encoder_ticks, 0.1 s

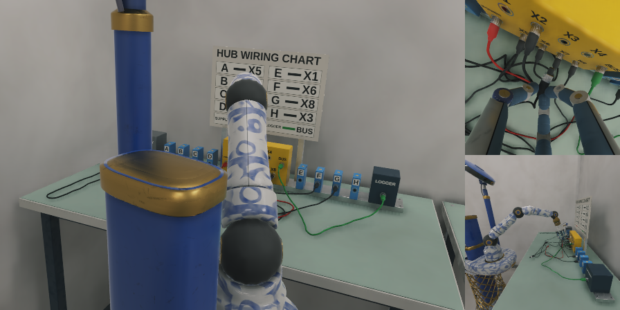R joints -37 44 -8 60 -2 58 115, 633 331 119, 33 6 -94, 14 -99 -1, 7, tips 0 -15 147, 6 9 145, -5 6 143. Torso joints 472. Base. Camera -463 -277 545, 81 50 -31, 54 -84 6
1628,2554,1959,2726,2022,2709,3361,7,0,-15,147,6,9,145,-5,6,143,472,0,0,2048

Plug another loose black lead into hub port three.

1629,2554,1959,2727,2022,2708,3360,0,0,-1,140,-3,-1,138,2,-1,138,472,0,0,2048
